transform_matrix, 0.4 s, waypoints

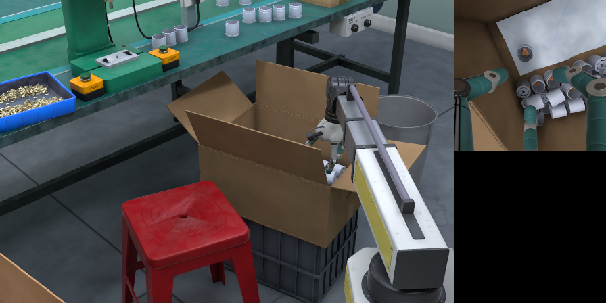R 134 -686 485, 12 1 -99, 17 -99 1, 64, tips 0 -40 146, 35 20 147, -34 20 147. Camera 338 959 1513, 5 -86 -51, -100 -4 -2
matrix: 0.978 0.170 0.116 0.134 0.170 -0.985 0.011 -0.686 0.116 0.009 -0.993 0.485; gripper: 0.064; thumb: 0.000 -0.040 0.146; index: 0.035 0.020 0.147; middle: -0.034 0.020 0.147

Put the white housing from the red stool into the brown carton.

matrix: 0.979 0.170 0.108 0.134 0.170 -0.985 0.011 -0.686 0.109 0.008 -0.994 0.535; thumb: 0.000 -0.039 0.146; middle: -0.034 0.020 0.146
